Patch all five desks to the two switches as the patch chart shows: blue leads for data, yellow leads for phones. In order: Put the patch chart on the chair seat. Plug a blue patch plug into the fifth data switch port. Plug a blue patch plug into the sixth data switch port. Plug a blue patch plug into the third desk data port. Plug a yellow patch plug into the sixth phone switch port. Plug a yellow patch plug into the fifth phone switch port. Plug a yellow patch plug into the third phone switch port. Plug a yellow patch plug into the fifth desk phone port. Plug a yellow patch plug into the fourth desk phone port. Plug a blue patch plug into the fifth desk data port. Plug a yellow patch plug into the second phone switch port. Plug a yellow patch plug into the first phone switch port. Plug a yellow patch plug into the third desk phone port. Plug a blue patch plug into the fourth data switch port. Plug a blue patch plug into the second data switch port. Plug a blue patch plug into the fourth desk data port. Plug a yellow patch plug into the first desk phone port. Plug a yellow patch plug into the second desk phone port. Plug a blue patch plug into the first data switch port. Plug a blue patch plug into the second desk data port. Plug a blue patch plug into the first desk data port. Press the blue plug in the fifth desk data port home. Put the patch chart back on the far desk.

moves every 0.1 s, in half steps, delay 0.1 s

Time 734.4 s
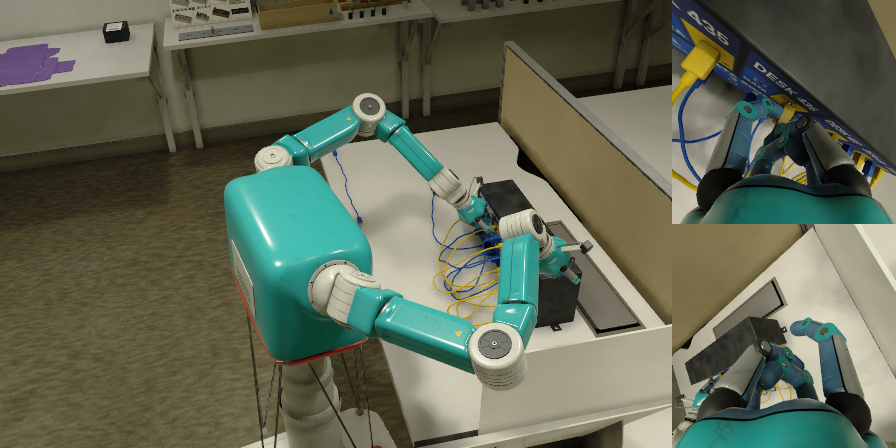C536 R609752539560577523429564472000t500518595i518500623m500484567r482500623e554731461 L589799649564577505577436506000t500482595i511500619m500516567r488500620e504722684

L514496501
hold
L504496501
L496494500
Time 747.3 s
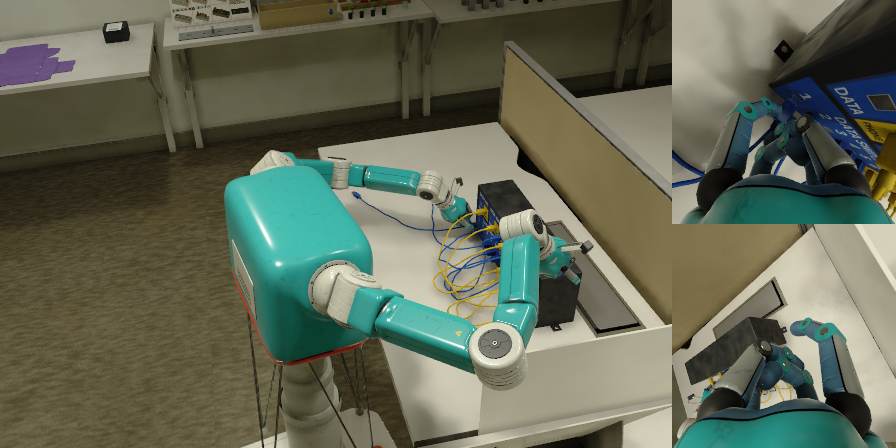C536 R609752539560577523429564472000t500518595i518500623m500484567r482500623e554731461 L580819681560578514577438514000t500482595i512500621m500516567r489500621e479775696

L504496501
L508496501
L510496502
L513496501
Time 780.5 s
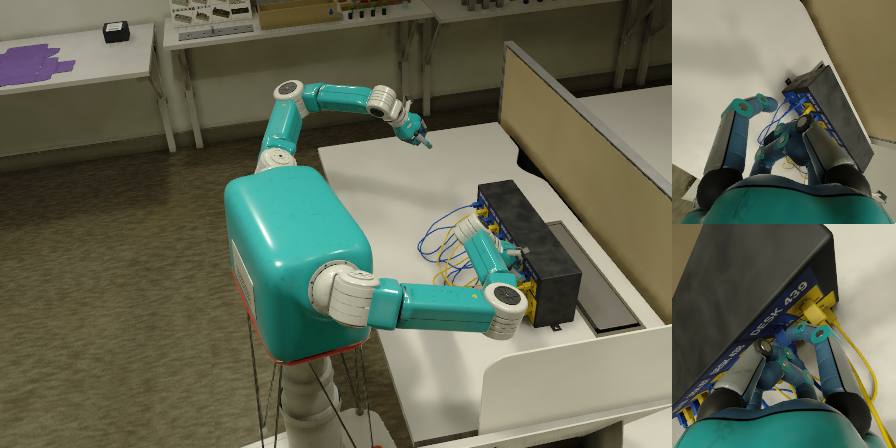C536 R598798595563577512425564486000t500518595i512500621m500484567r489500621e568756516 L547753695560576524571435528000t500482595i519500623m500516567r482500623e451722715

hold
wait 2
R506496500
R509496499
R511496500
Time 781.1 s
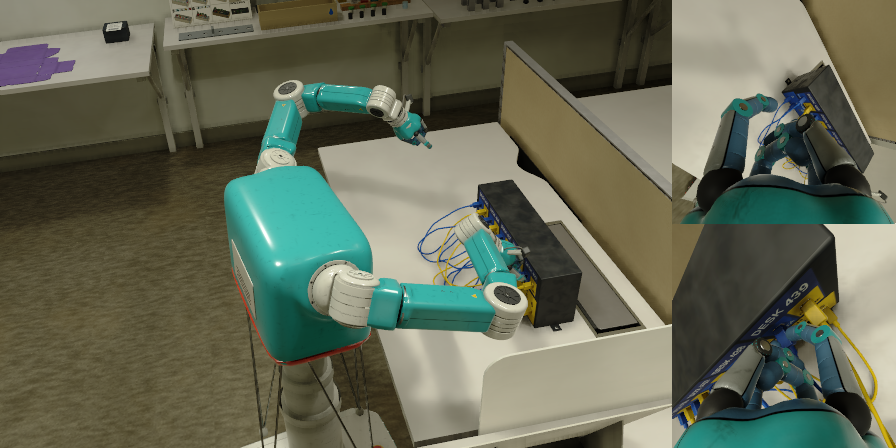C536 R598798595563577512424564486000t500518595i512500621m500484566r489500621e568756517 L547753695560576524571435528000t500482595i519500623m500516567r482500623e451722715

R513496501
R513496501
hold
R503496499
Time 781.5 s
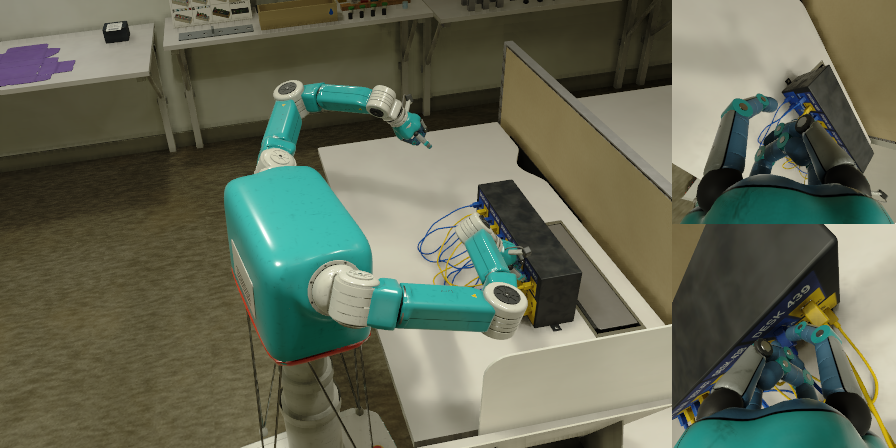C536 R599798595563577512424564486000t500518595i512500621m500484567r489500621e568756517 L547753695560576524571435528000t500482595i519500623m500516567r482500623e451722715

R496496499
R496496499
hold
hold
Ri507500499r493500499
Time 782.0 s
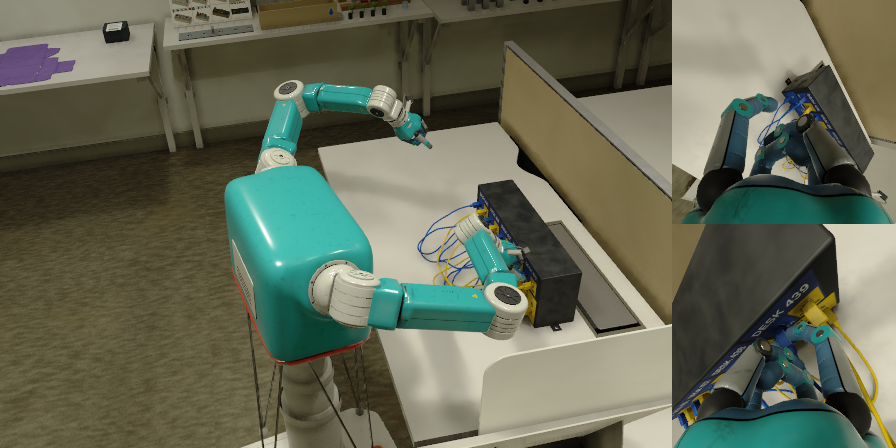C536 R598798595563577512425564486000t500518595i512500621m500484567r489500621e568756516 L547753695560576524571436528000t500482596i519500623m500516567r481500623e451722715

hold
Ri507500499r493500499
Ri506500501r492500501
Ri502500502r497500502
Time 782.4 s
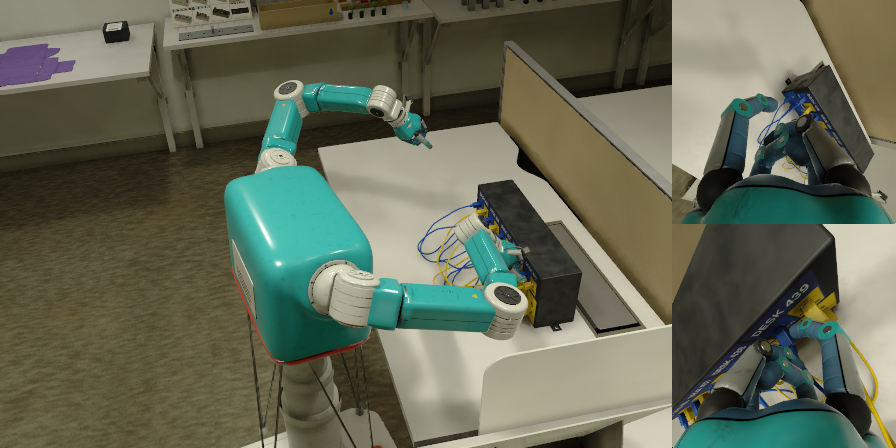C536 R598798595563576512425564486000t500518595i518500620m500484567r482500620e568756516 L547753695560576524571436528000t500482595i519500623m500516567r482500623e451722715

Ri499500502r500500502
Ri498500502r502500502
hold
hold
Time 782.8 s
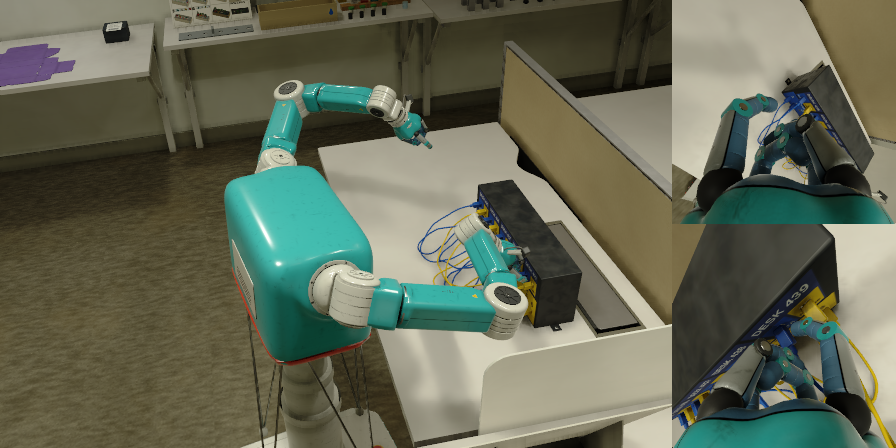C536 R598798595563576512425564486000t500518595i519500623m500484567r481500622e568756516 L547753695560576524571436528000t500482596i519500623m500516567r481500623e451722715

hold
R489472496
R479446488
R481420467500498500500
R488408444500496500500
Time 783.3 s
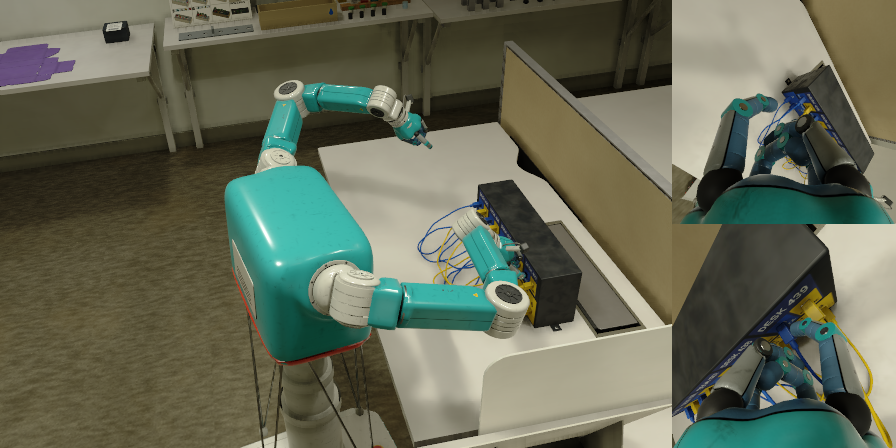C536 R596793594563576512425564486000t500518595i518500623m500484567r481500623e568754516 L547753695560576524571436528000t500482595i519500623m500516567r482500623e451722715

R495414419500496500500
R499432403
R502450402499502502500
R503462409
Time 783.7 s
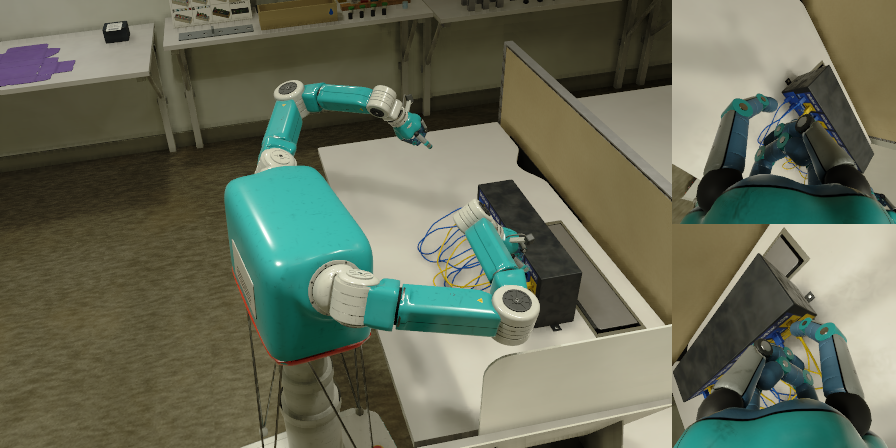C536 R595775578563576514425565485000t500518595i518500623m500484567r481500623e570745499 L547753695560576524571436528000t500482595i519500623m500516567r482500623e451722715

R502472423500504500500e484474425
R502480441
R500488466
hold
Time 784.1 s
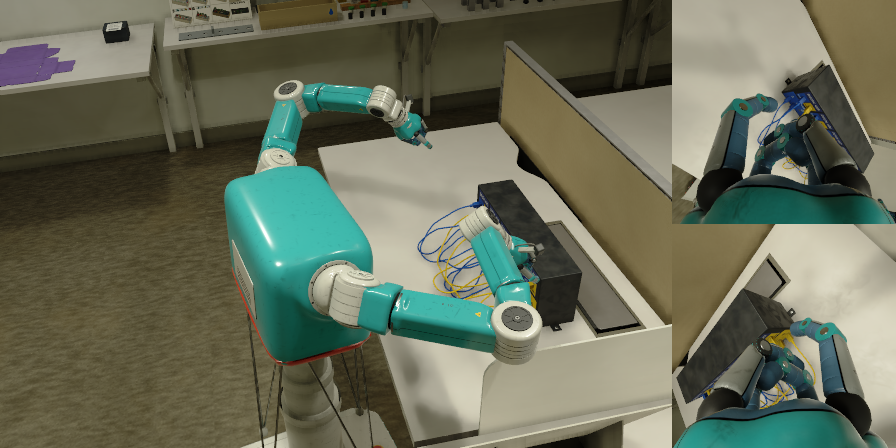C536 R596770561563576512425564486000t500518596i518500623m500484566r481500623e566740483 L547753695560576524571436528000t500482595i519500623m500516567r482500623e451722715

hold
hold
R498494499
R499486497e500498500 L497488501e500498500
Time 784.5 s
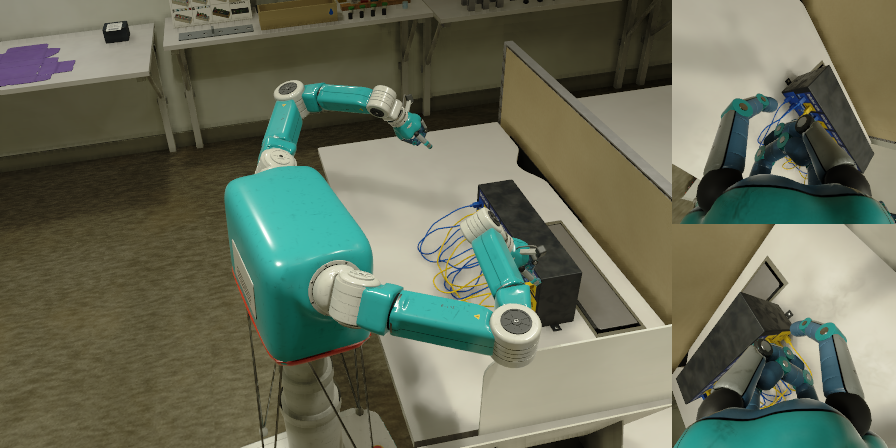C536 R596769560563577512425564486000t500518595i518500623m500484567r481500623e566740482 L547753695560576524571436528000t500482595i519500623m500516567r482500623e451722715

R500474496e497494501 L497476503e499494502
R499464497e495484502 L496464500e502486501
R498454499e497472503 L496454499e502474501
R498446499e498468506 L498446499e504474500
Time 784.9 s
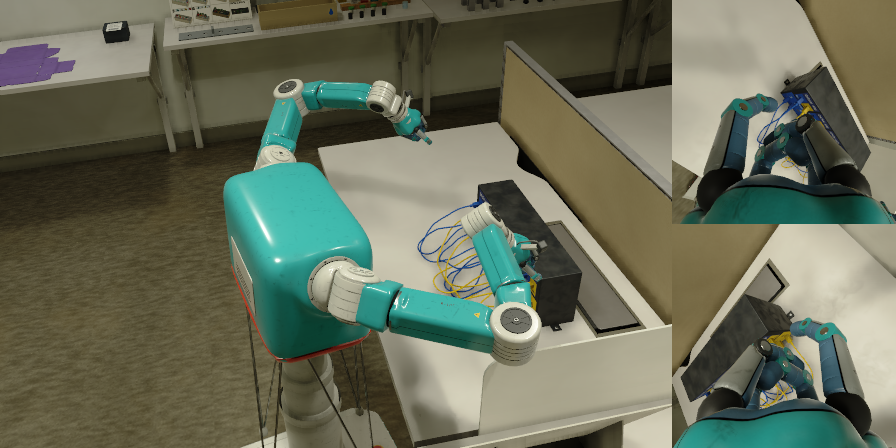C536 R596765559563577512425564486000t500518595i518500623m500484567r481500623e565738482 L547748696560576524571435528000t500482596i519500623m500516567r482500623e451720715

R498450499e499468504 L500450500e506476500
R498456499e497468503 L500456500e504474500
R498458499e497468501 L498458499e503470499
R498458499e497468501 L498458499e501470498
